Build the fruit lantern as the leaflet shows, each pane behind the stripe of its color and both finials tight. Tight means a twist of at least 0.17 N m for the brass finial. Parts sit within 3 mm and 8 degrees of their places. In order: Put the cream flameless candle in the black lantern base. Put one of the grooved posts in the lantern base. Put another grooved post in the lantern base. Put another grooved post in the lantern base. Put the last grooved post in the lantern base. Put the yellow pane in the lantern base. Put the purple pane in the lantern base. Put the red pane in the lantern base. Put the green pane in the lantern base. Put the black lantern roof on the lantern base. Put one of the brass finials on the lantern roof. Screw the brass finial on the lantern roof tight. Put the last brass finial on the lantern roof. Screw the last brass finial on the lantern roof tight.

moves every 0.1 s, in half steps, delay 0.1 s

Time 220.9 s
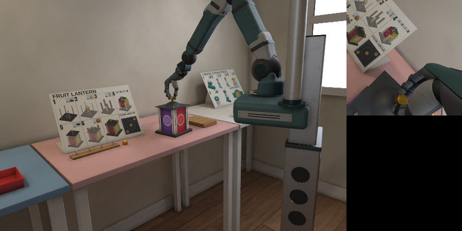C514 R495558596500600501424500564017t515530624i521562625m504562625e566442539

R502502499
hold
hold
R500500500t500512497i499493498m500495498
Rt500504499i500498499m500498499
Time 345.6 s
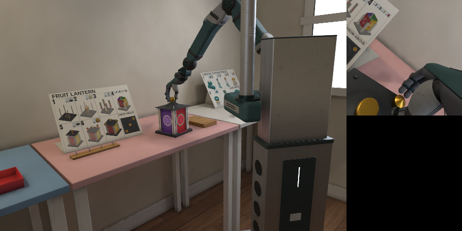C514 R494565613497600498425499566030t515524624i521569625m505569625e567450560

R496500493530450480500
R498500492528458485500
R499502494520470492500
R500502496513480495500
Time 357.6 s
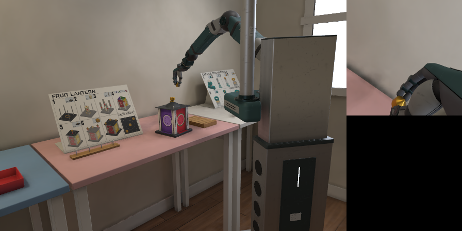C514 R502549679490598515446482582018t515527624i521559626m504561625e570465585

R465498401499486498500
R468500399500486500500
R470498398500486500500
R473498397499484498500
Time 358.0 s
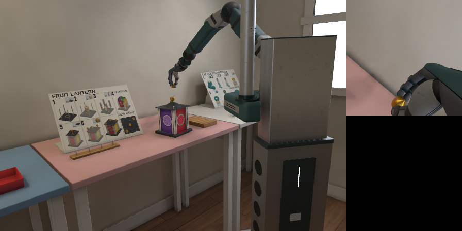C514 R495549655488598514436482575018t515527624i521559626m504561625e570455572

R476500397499484498500
R480500396500486500500
R484500396498486501500
R489500396499484498500
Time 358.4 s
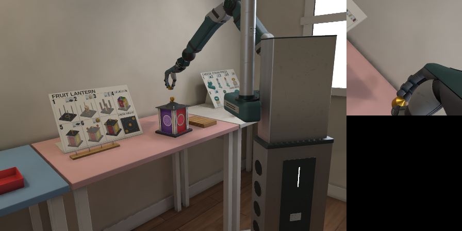C514 R491549636487598513429482568018t515527624i521559626m504561625e571450564

R492502394499484498500
R496502392498484501500
R500500392498484501500
R505500392499482498500
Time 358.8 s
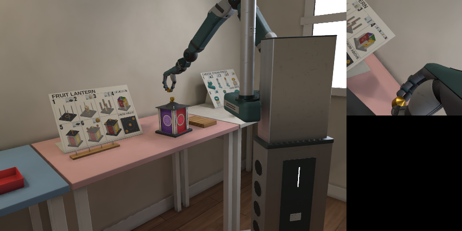C514 R490549614486598512422482559018t515527624i521558625m504561625e574444555

R509500392499482498500t502509499
R515500393500484500500
R519502393498484501500
R519502407499484498500
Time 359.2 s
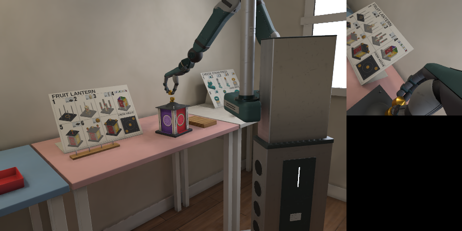C514 R493549592485598510415482549017t515527625i521559625m504561625e579440545

R517502428499488498500
R510500454499492498500
R502500478
R498500492
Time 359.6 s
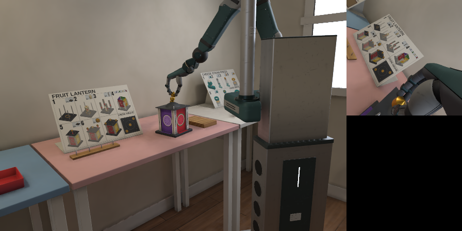C514 R497549579485598509411482542017t515528625i521559625m504561625e585437540

R498500496498500501500
hold
hold
R498518501500498496500t500508498i500494498m500499500
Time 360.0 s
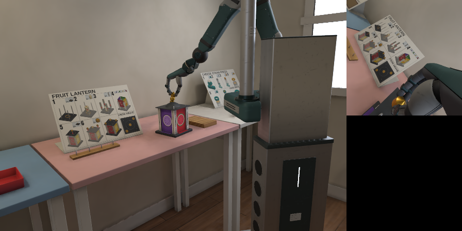C514 R496549578484598508411482542017t515528625i521559625m504561625e585437539

R497540499500496491500
R496550497501496493500
R499548498500496496500
R500532500501498497500
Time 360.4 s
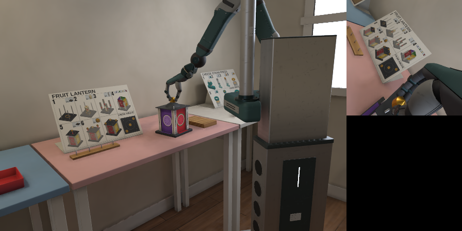C514 R496558578489599508409486540017t514528625i522558625m504561625e579439542

R500516500
R500506500
R502504499
hold
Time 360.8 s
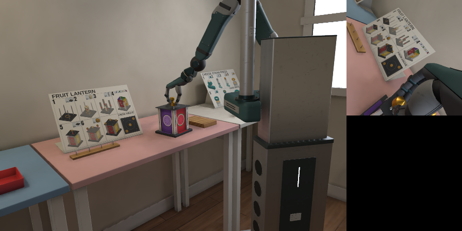C514 R496561578490599508409487539017t514528625i522558625m504561625e575441544

hold
hold
R500504500502498499500
R500506500503496496500
R500508500
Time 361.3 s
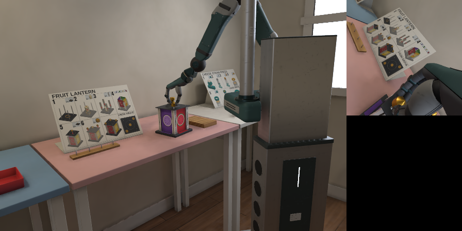C514 R496562578490599509408487538017t514528625i522558625m504561625e575441544

R500508500
R500508500
Rt502507498m500498499
hold
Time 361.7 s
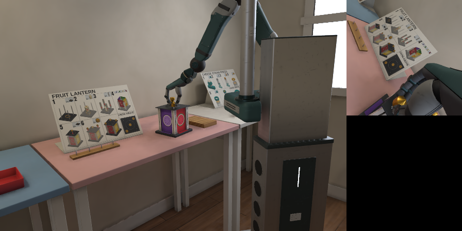C514 R496563578491599509408488537016t515528624i522558625m504561625e574442544

hold
R500502500
R500498500501498497500
hold
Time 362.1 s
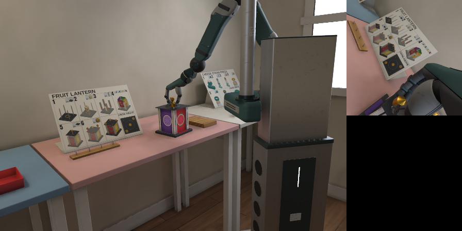C514 R496563578491599509408488537016t515528624i522558625m504561625e574442544

hold
hold
R500502500
R500506500
R500510500
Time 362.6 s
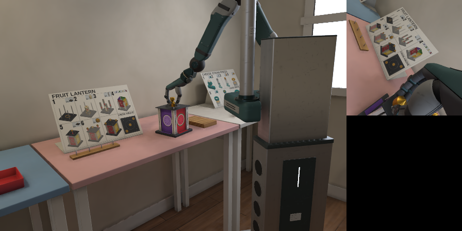C514 R496563578492599509407489536016t515528624i522558625m504561625e574442544

hold
hold
hold
R498502501
R498498501
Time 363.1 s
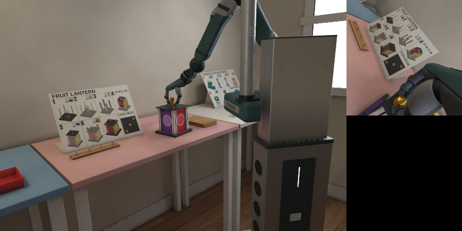C514 R496563578492599509407489536016t516528624i522558625m504561625e573442544

hold
hold
hold
hold
R499502498
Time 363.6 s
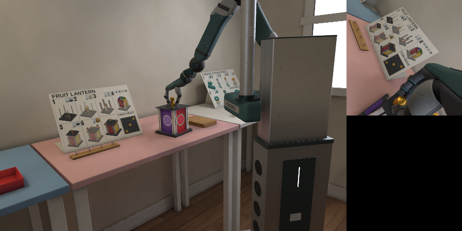C514 R495563578492599509407489536016t516528624i522558625m504561625e574442544

R499504498497500499500
R500506500
R500508500500500500500
R500508500
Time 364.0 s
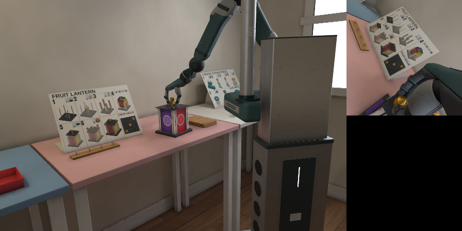C514 R495563578492599509408490537016t515528624i522558625m504561625e573442545

hold
hold
hold
R500500500498502501500t499507498i499494498
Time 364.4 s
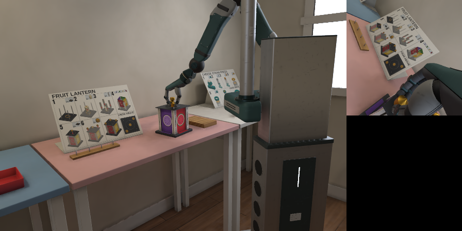C514 R495563578492599509407489536016t516528624i522558625m504561625e573442545

R503494501496506502500
R504496503491514509500
R504500503487520514500
R503502501491514509500
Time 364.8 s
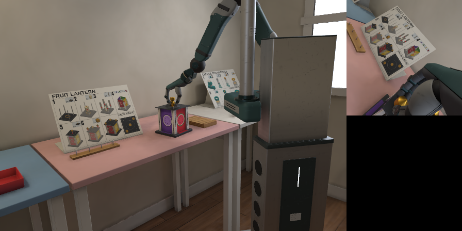C514 R496563578488599505411487543016t514528624i521557625m504561625e574442545

R503500501497506504500
hold
R500500500500500500500t502508499i500495499
hold
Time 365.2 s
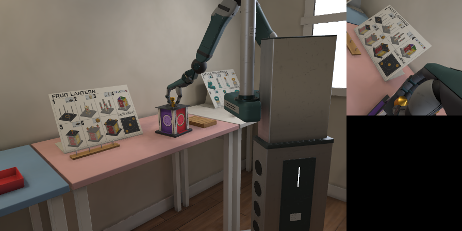C514 R496563578485599503413486548016t514528624i521557625m504561625e574442545

R499500498502496495500
R499500498502492490500
R499502498
R500504500501498497500
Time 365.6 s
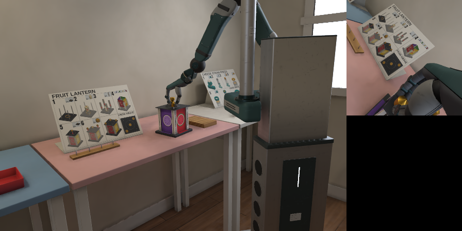C514 R496563578490599503411489545016t515528624i522557626m504561625e574442545

R501508502
R501510502
hold
hold
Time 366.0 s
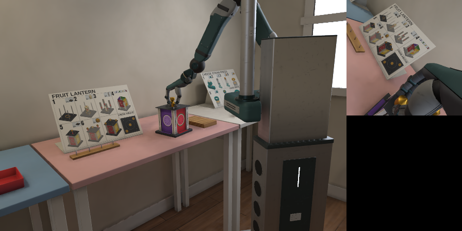C514 R496564578490599504411489544016t515529624i522557626m504561625e573442545

hold
R502502499
R500500500
R499500503496506502500
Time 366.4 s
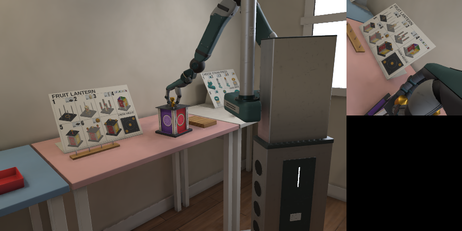C514 R496564578490599503411489544016t515529624i522557626m504561625e573442545

R498502505492510502500
R498502505494508501500
hold
hold
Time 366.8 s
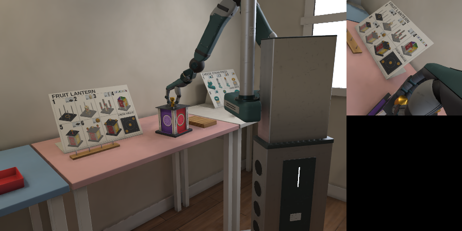C514 R495563578489599500413490549016t515529624i522557626m504561625e573442545

hold
hold
R500502500502498499500
R502504499
R502508499
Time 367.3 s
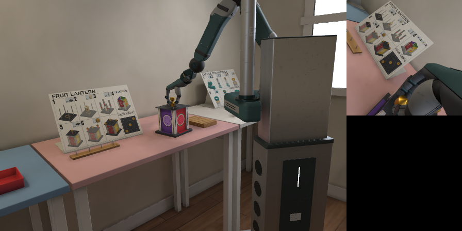C514 R495563578489599500413490549016t515529624i522557626m504561625e573442545

R500512500
R500514500
hold
hold
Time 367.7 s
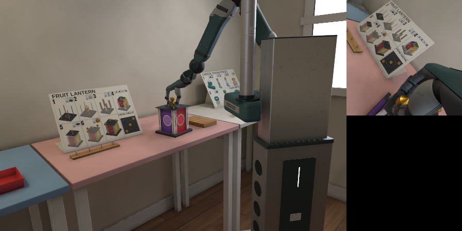C514 R495565578489599501413490548015t516529624i522557625m504562625e572443546

hold
R503504496498504505500
R504500495499506512500
R503500496
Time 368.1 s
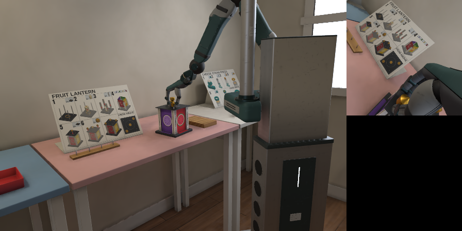C514 R495565578488599500414489549015t515529624i522557625m504562625e572443546

hold
hold
hold
R499502498499500498500
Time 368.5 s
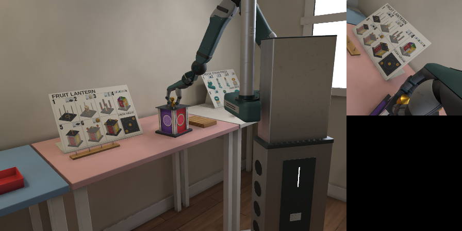C514 R496565578484599501415486551015t515530624i522557625m504562625e572443546

R499504498497500495500t500506498i499495498m500496499
R499506498
R500508500
R500510500
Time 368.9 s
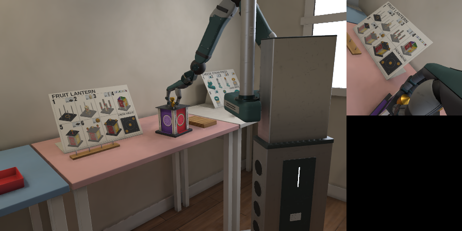C514 R495565578486599499415489551015t515529624i521556625m504562625e572443546

R500512500
R500512500
Rt501504499
Ri500499500
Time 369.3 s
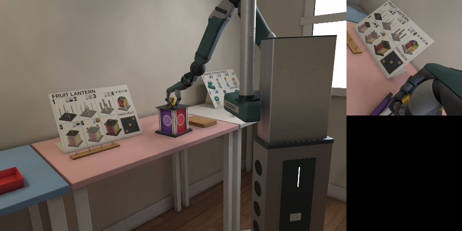C514 R495567577487599499415489551006t515535622i521552624m504559625e571443546

Rt500501500m500499500
Ri500499500
Rt500501500m500499500
Rt500501500i500499500m500499500
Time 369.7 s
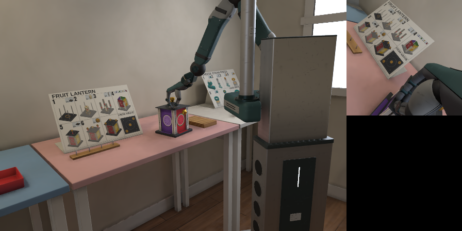C514 R495567577487599499415489551004t516536622i521551624m504558624e570444546

Rt500501500m500499500
Rt500501500i500499500m500499500
Rt500501500i500499500m500499500
Rt500501500m500499500
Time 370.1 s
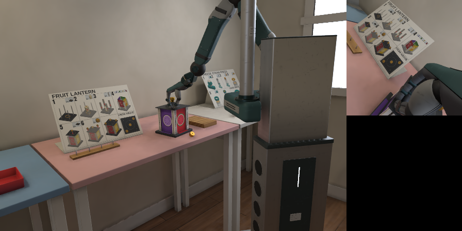C514 R495567577487599499415489551002t516537622i521551624m504557624e570444546

Rt500502500i500498500m500499500
Rt499499502i500499501m500497501
Rm500497501
Rt499501502m500496501
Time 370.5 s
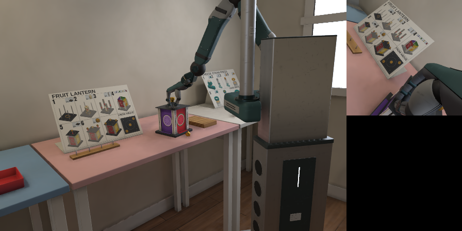C514 R495567577486599499415489551001t516537623i521551625m504555625e571443546

Rt500502501m500496500
Rt500503501
Rt500505500
Rt500502499i500497499
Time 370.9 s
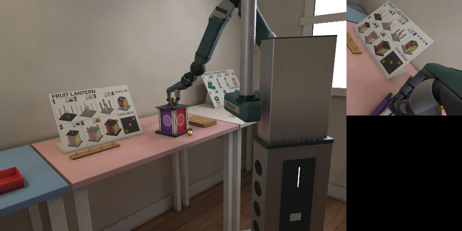C514 R495566577486599499415489551000t516538625i521552626m504551626e571443546

Rt500506497i500494498m500497498
Rt500508497i500493498m500496498
hold
hold
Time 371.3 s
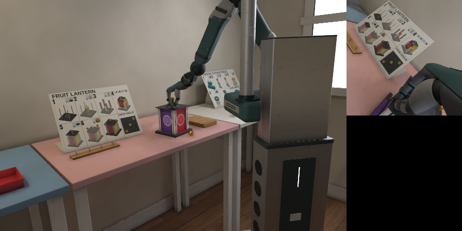C514 R495566577486599499415489551000t516538624i522551626m504550625e571443546

Rt500509497i499493497
hold
hold
hold
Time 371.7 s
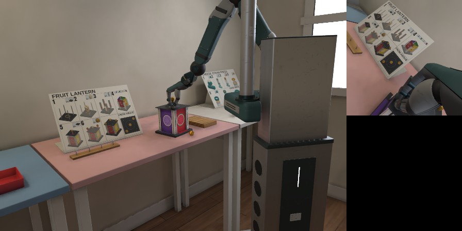C514 R495566577487599499415489551000t515539624i522552626m504551625e571443546

hold
hold
hold
hold
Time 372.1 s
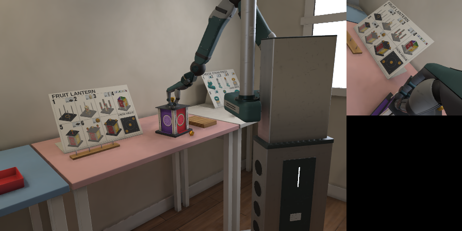C514 R495566577486599499415489551000t515539624i522552626m504550625e571443546

Rt500505498i499496498m500498499
Rt500501500i500499500m500499500
Rt500498500i500502500m500502500
Rt500496500i500504500m500504500
Rt500491500i500512501m500509500
Rt500489501i500509500m500510500
Rt500488501i500505499m501507500
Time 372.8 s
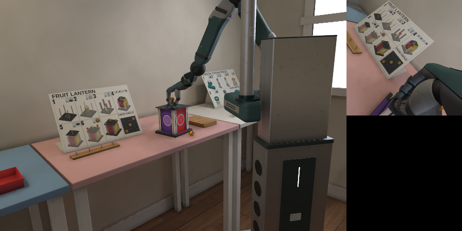C514 R495567577486599499415489551003t515538623i522557626m503555625e571443546

Rt499492501
R500494500t499498501
R500474500t500502501
R495454494499498498500t500503500
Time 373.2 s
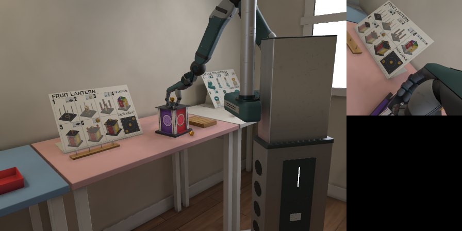C514 R495566577487599499415489551018t515529624i522562625m504562625e571443546

R480446474500490496500t500503500
R463458454501482493500
R448480435502476490500i499500500
R442496422502472490500
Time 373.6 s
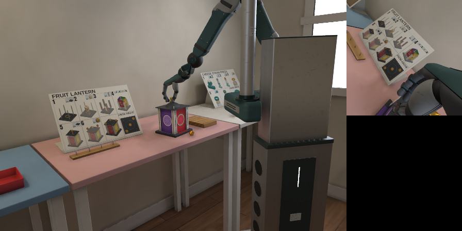C514 R491557572490599499411491545015t515532625i522562625m504562625e576440542

R442504415503470489500
R450504418503472492500
R462502432501480493500
R477502451500486496500
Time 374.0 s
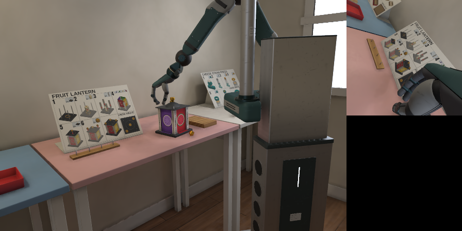C514 R480556557498600500403498525014t515532625i521562625m504562625e570442538

R489500474
hold
hold
hold
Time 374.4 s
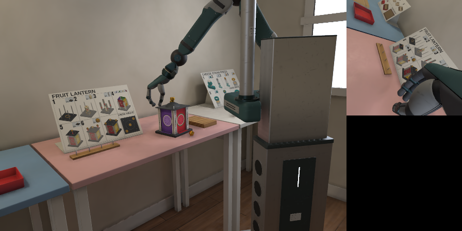C514 R477557550500600500402500519014t515532625i521562625m504562625e568443537

B499500498
B495500491
R502500499 B489500480
R502500499 B482501468
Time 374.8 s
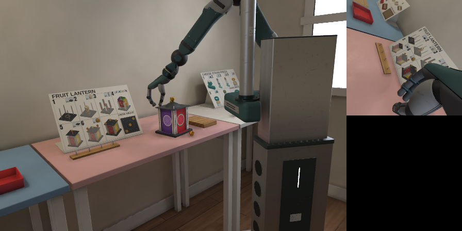C514 R478557551500600500402500521014t515532625i521562625m504562625e569443536

B475501457
R501498502 B469501448
B465502439
B461502430
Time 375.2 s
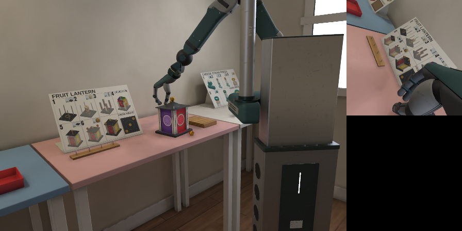C514 R487557559500600500407500537014t515532625i521562625m504562625e574443529

R501500502 B458503426
B456503423
B455503422
B455503422
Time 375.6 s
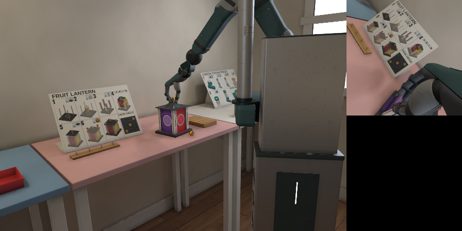C514 R498557566500600500416500554014t515532625i521562625m504562625e578443521

B457503423
B459503428
B462503435
B467502443
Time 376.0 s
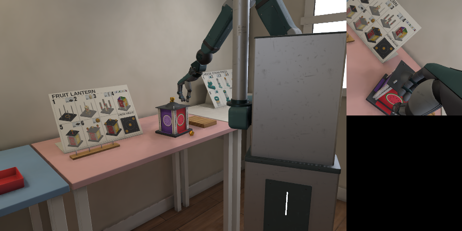C514 R513557571500600500430500572014t515532625i521562625m504562625e580443509

B472502453
B478501463
R500500500 B485501473
B492501485
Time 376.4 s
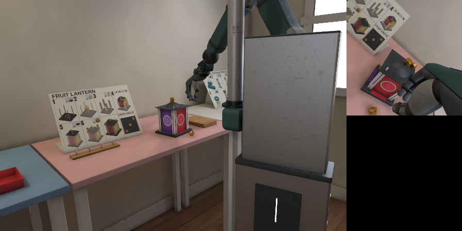C514 R522557571500600500440500580014t515532625i521562625m504562625e580443500

R500502500
hold
R500500500
hold
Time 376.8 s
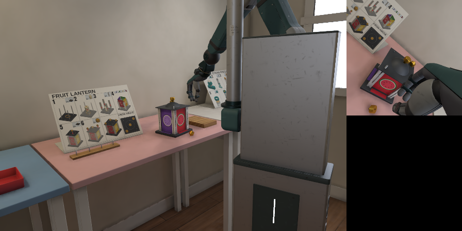C514 R523557571500600500441500581014t515532625i521562625m504562625e580443499

hold
hold
R497520504500502500500t500506500i500496501m500495500 B500500500
R494542510498502501500
R488564515499504503500t500506500i500495500m500495500
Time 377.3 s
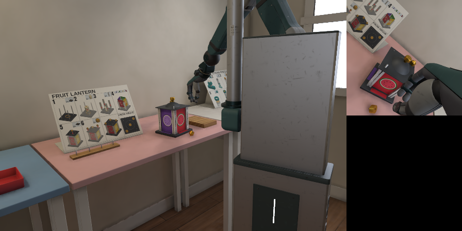C514 R523561572499600499442500582007t515536625i521559626m504558626e578445502

R487574518497506504500t500505500i500493500m500495500
R489580517497506504500t500505500i500493500m500495500
R490582516499504503500m500495500
R492584511499504503500t501509497i500493497m500497498
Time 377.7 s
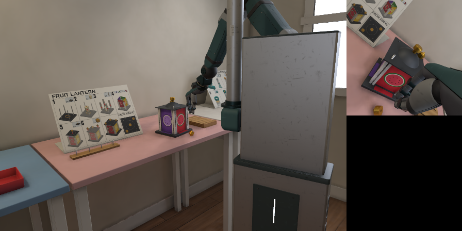C514 R520575576497600498445501584000t515541625i521553626m504553626e572452510

R497582506t501516494i499489495m500495497
R499566503t503524489i499484492m500493496
R500548500t504528486i498480490m500492496
R501530497i499480491
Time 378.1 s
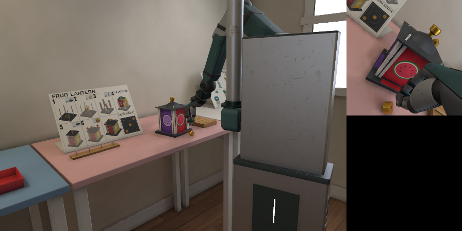C514 R519591577497600497446501584000t513545624i519552625m504550624e566462519

R502516499
R500506500
R500504500t505523489i497483492
Rm502494497
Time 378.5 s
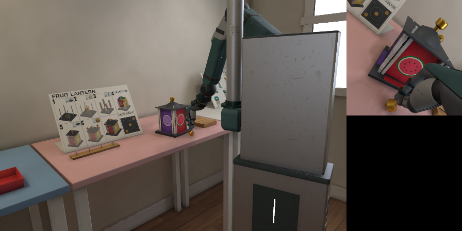C514 R519595577496600497446500584000t514547623i522550625m503550624e564465522

Rt504522490i497484492
Rt504521490m501494497
hold
hold
